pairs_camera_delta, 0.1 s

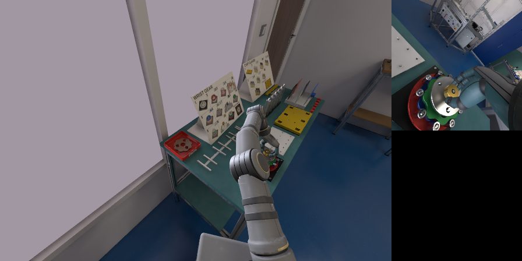R 349 103 757, 0 73 68, 76 45 -47, 26, tips 13 20 104, 20 59 105, 5 58 105. Base. Camera 1481, 0 -73 -68

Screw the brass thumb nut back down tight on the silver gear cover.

position x=+0 y=+0 z=+0 rotation rx=+0.0 ry=-2.2 rz=-2.1 grip=+2 thumb thumb_x=+0 thumb_y=-2 thumb_z=+0 index index_x=+0 index_y=+1 index_z=+0 middle middle_x=+0 middle_y=+1 middle_z=+0 | base forward=+0 left=+0 turn_left=+0.0
